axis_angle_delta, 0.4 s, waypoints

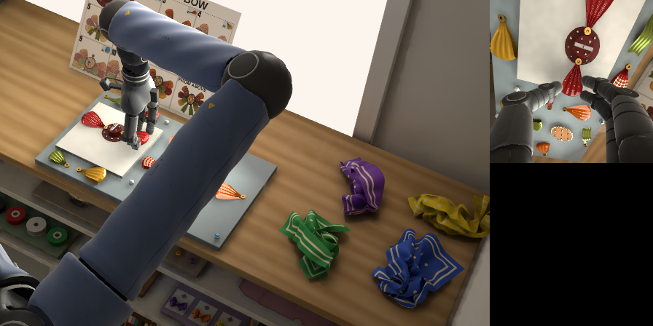R 625 276 61, 2 -2 -100, 82 57 1, 33, tips 0 -28 176, 15 27 178, -15 28 178. Camera -128 -841 1416, 48 48 -73, 76 -64 8

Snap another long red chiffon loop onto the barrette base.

position: -0.1 0.0 -0.4; gripper: 1.8; thumb: 0.0 0.9 -0.3; index: 0.0 -0.7 -0.2; middle: 0.0 -0.9 -0.2
